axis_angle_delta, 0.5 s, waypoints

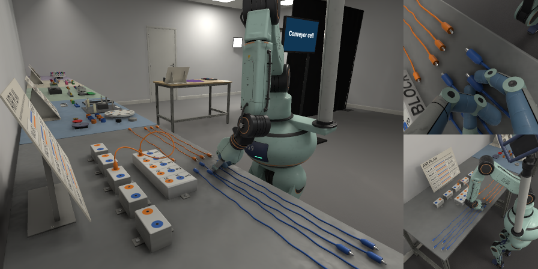R 314 55 17, 0 -67 -74, -1 74 -67, 23, tips 0 28 103, 14 6 147, -13 6 147. Base. Camera 826 715 390, -53 -79 -30, -83 55 1

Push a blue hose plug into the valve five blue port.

position: 0.0 -0.1 -0.4; rotation: 0.74 0.19 0.65 0.3; gripper: 1.9; thumb: 0.0 0.0 0.0; index: -1.1 -0.5 -0.3; middle: 1.0 -0.4 -0.3
base: 0.0 0.0 0.0
